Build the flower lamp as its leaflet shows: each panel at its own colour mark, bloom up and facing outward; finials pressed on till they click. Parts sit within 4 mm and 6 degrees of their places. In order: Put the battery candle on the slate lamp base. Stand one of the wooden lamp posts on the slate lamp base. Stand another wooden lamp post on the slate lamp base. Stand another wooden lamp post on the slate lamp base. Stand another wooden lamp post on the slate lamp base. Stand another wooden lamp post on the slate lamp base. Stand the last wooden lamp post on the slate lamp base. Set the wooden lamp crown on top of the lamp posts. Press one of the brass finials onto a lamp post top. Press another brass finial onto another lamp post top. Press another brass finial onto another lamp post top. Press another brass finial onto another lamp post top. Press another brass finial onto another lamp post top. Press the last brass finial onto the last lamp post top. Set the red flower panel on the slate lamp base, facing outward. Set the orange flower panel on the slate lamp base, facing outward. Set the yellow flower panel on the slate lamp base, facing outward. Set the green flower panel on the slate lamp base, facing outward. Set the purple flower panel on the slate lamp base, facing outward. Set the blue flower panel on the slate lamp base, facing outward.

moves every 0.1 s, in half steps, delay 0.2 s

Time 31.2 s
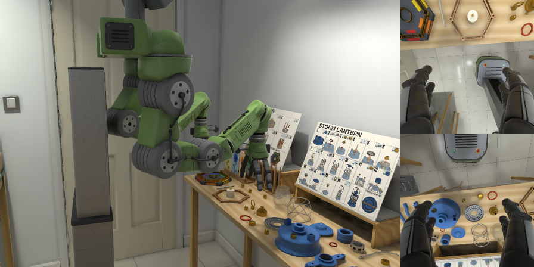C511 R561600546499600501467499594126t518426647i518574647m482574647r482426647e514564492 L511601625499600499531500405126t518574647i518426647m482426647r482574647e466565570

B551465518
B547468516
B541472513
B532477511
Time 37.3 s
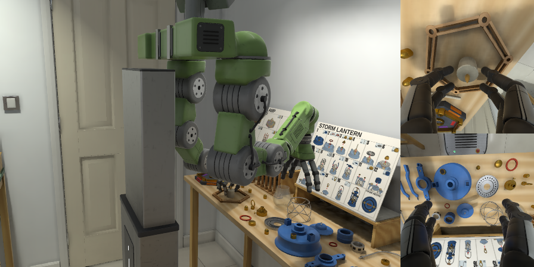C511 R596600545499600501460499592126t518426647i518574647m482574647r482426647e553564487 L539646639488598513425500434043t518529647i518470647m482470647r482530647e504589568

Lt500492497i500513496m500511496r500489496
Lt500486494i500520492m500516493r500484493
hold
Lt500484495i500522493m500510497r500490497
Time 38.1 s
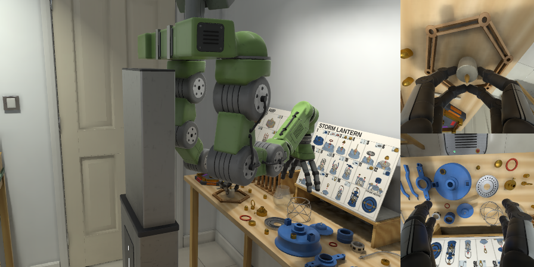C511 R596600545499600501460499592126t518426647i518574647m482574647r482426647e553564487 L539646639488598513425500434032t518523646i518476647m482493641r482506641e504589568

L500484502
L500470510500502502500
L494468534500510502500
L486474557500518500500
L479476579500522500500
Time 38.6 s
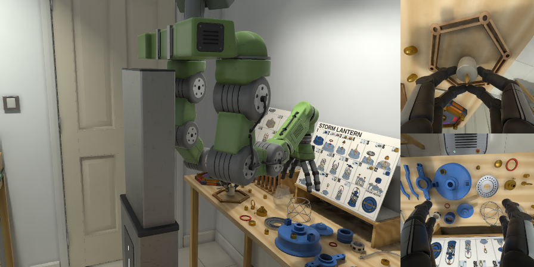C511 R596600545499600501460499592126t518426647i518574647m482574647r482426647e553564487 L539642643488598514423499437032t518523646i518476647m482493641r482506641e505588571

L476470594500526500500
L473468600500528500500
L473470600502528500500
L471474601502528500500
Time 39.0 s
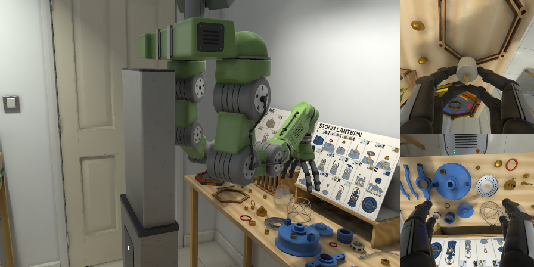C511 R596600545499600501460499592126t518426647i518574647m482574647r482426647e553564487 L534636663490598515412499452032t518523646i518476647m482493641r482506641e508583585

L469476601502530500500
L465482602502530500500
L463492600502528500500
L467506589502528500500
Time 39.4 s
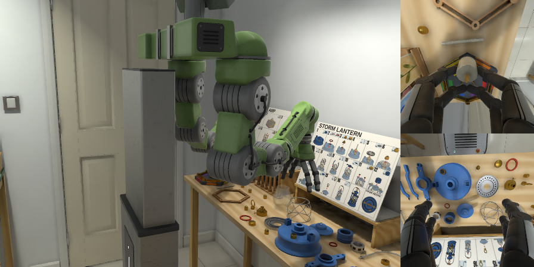C511 R596600545499600501460499591126t518426647i518574647m482574647r482426647e553564487 L527632685494599516404499471032t518523646i518476647m482493641r482506641e509575602

L472518572504526499500
L483528542
L491530516
L496520501502502500500
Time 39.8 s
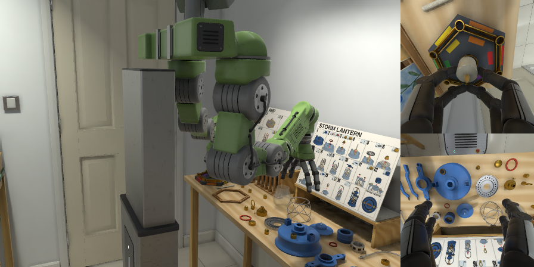C511 R596600545499600501460499591126t518426647i518574647m482574647r482426647e553564487 L522636701497599517401499487032t518523646i518476647m482493641r482506641e507565616

hold
hold
hold
hold
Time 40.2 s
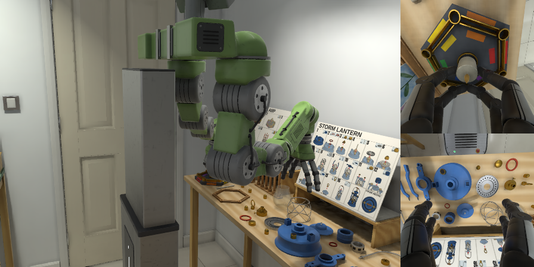C511 R596600545499600501460499592126t518426647i518574647m482574647r482426647e553564487 L521639702497598517401499488032t518523646i518476647m482493641r482506641e507565616

L499498494
hold
L499500494
L499502496
L499506496
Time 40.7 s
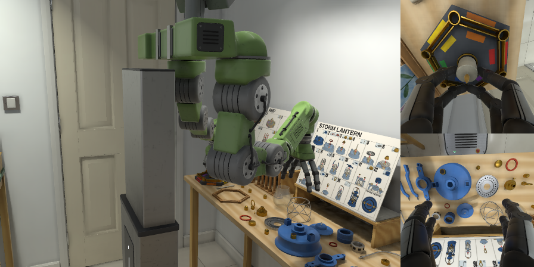C511 R596600545499600501460499591126t518426647i518574647m482574647r482426647e553564487 L521639701497598518401499488032t518523646i518476647m482493641r482506641e507566616

L499506496
L497506496
L497506496
hold
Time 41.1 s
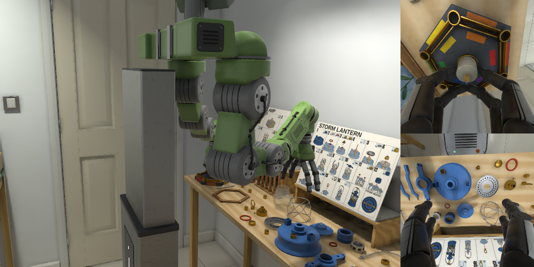C511 R596600545499600501460499592126t518426647i518574647m482574647r482426647e553564487 L521641701497598518401499488032t518523646i518476647m482493641r482506641e507566616

hold
L499500496t500489497i500517495m500502500
Lt500496499i500506499m500501500r500499500
Lt500501500i500499500m500499500r500501500
Lt500501500i500499500
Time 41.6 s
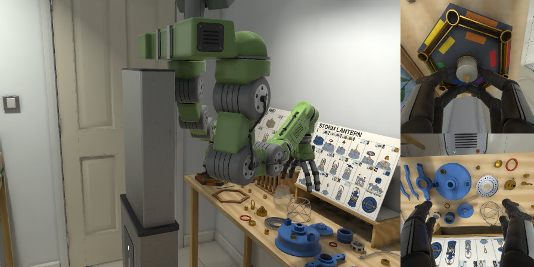C511 R596600545499600501460499592126t518426647i518574647m482574647r482426647e553564487 L521642701497598518401499488033t518524647i518475647m482493641r482507642e507566616

Lt500501500i500498500m500498500r500502500
Lt500502500i500498500m500497500r500503500
Lt500506500i500495500m500491502r500509502
Lt500509500i500492500m500482504r500520504
Lt500506500i500495500m500481504r500520504
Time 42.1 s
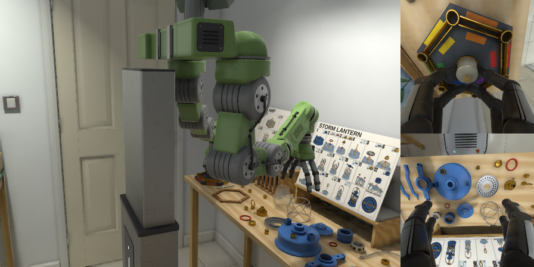C511 R596600545499600501460499592126t518426647i518574647m482574647r482426647e553564487 L521642701497598517401499488038t518527647i518472647m482490641r482509642e507566616

Lt500502500m500486503r500515503
Lm500492501r500508501
Lm500496501
L499492496
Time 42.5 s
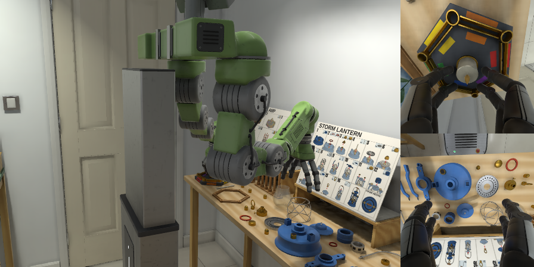C511 R596600545499600501460499592126t518426647i518574647m482574647r482426647e553564487 L521642701497598518401499488051t518534647i518467647m482471646r482530646e507566616

L499472496
L499452494m500499500
L501442494
L508440488500502500500
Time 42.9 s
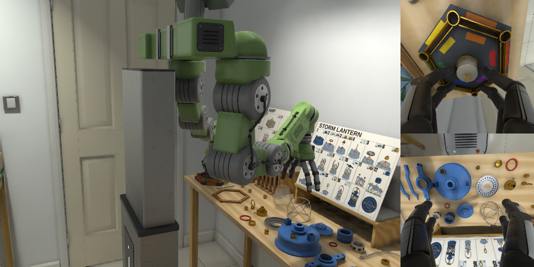C511 R596600545499600501460499592126t518426647i518574647m482574647r482426647e553564487 L521639701497598518401499488051t518533647i518467647m482468647r482532646e507566615

L528450477500508500500
L550462463500514500500
L568470448502518500500
L578470434502518500500
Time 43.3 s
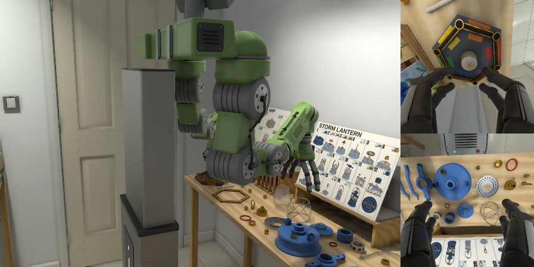C511 R596600545499600501460499592126t518426647i518574647m482574647r482426647e553564487 L526628698498598518400500492051t518533647i518467647m482467647r482532646e509568611

L579472427500518500500
L580472425500518498500
L582474425500520498500
L582476425500520498500
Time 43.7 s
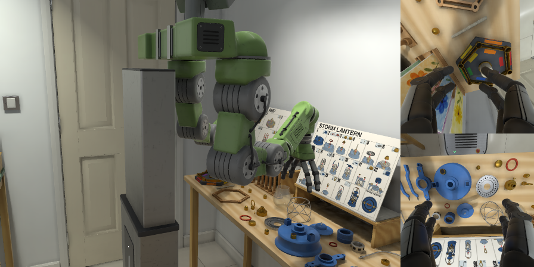C511 R596600545499600501460499592126t518426647i518574647m482574647r482426647e553564487 L542622685500598520400499505051t518533647i518467647m482467647r482532646e514572600

L582476425502520500500
L578474425502520500500
L578474425502520500500
L578476425502520498500
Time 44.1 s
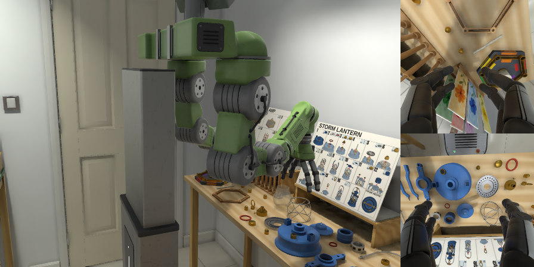C511 R596600545499600501460499592126t518426647i518574647m482574647r482426647e553564487 L559616670504597522402500520051t518533647i518467647m482467647r482532646e518574591

L578478423502520498500
L578478423502518500500
L578480423502518500500
L578484425502518500500
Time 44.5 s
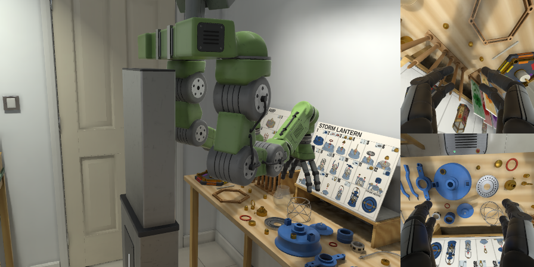C511 R596600545499600501460499592126t518426647i518574647m482574647r482426647e553564487 L576612655508597523406500533051t518533647i518467647m482467647r482532646e523574584

L572492426502520500500
L566498434502520500500
L546508451502514498500
L528514473502508498500
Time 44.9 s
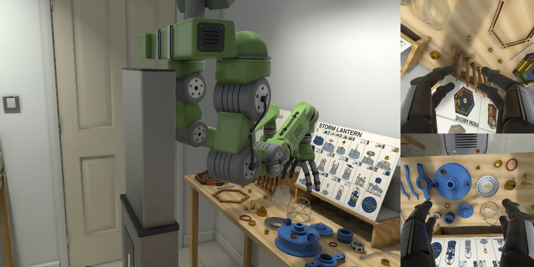C511 R596600545499600501460499592126t518426647i518574647m482574647r482426647e553564487 L592609639511597524411499546051t518533647i518467647m482467647r482532646e529573578

L510510488
hold
hold
hold
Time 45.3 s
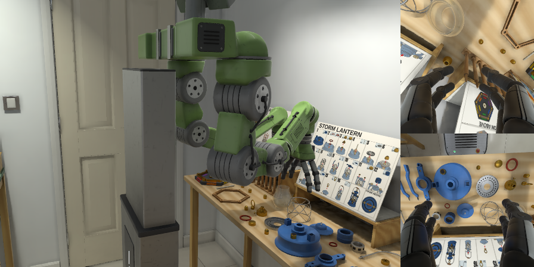C511 R596600545499600501460499591126t518426647i518574647m482574647r482426647e553564487 L598611634513596524414499551051t518533647i518467647m482467647r482532646e530573577

Lt500497500i500503500m500503500r500498501
Lt500491500i500509500m500508500r500492501
Lt500488500i500512500m500512500r500488500
Lt500497499i500505499m500504499r500496499
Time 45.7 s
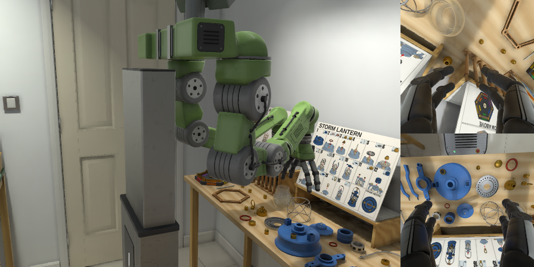C511 R596600545499600501460499592126t518426647i518574647m482574647r482426647e553564487 L598611634513596524414499551044t518530647i518470647m482470647r482530647e530573577

Lt500492498i500511497m500511497r500489497
Lt500497500i500504500m500504500r500497500
Lt500496499i500505499m500505499r500495499
Lt500501501i500499501m500498501r500501501
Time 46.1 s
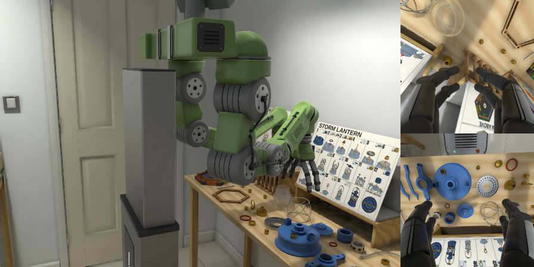C511 R596600545499600501460499592126t518426647i518574647m482574647r482426647e553564487 L598611635513596524414499551023t518520646i518481645m482481645r482519645e530573577

L500502498t500498499i500503499m500503499r500497499
L502516500t500493498i500510497m500510497r500490497
L504530499t500499500i500502500m500501500r500498500
L502536498t500503502i500495502m500496502r500504502
L501534496500500500500
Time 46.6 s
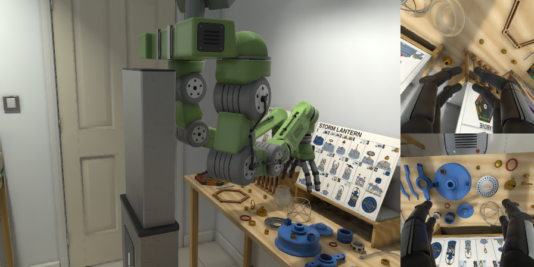C511 R596600545499600501460499592126t518426647i518574647m482574647r482426647e553564487 L599614635513596524414499551013t518516645i518487644m482486644r482514644e530574577

L499530496
L499522496
L498512498
L498502498
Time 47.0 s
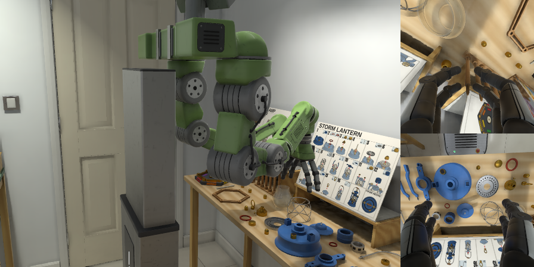C511 R596600545499600501460499592126t518426647i518574647m482574647r482426647e553564487 L599621635512596524414499550024t518520647i518480647m482481646r482519647e530576576

hold
hold
L497498496
L495498497
hold
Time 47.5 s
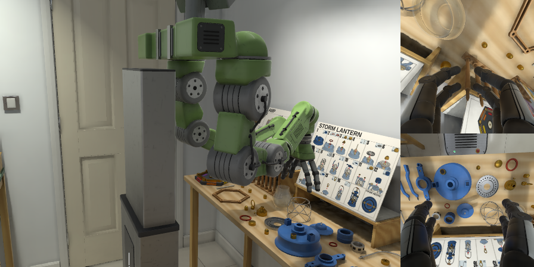C511 R596600545499600501460499592126t518426647i518574647m482574647r482426647e553564487 L599622635513596524414499551024t518520647i518480647m482481646r482519647e529577576

hold
hold
Lt500494500i500505500m500505500r500495500
hold
Lt500494500i500505500m500505500r500495500
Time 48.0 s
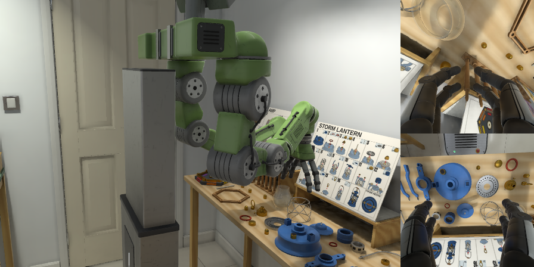C511 R596600545499600501460499592126t518426647i518574647m482574647r482426647e553564487 L598622634513596524414499551022t518519647i518481647m482481646r482519647e529577576

Lt500494500i500505500m500505500r500495500
Lt500494500i500505500m500505500r500495500
Lt500494500i500505500m500505500r500495500
Lt500494500i500505500m500500499r500500499
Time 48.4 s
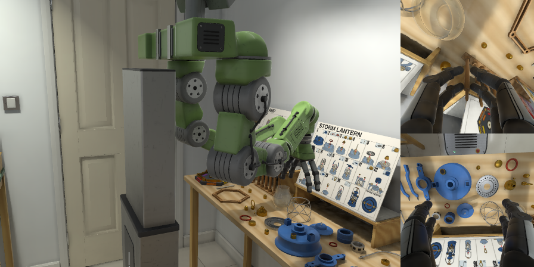C511 R596600545499600501460499592126t518426647i518574647m482574647r482426647e553564487 L599622634513596524414499551007t518510647i518487647m482487647r482513647e529577576

Li500505500m500500499
Li500506500
Lt500497498i500504498m500505499r500494499
Lt500493496i500509495m500511496r500488496
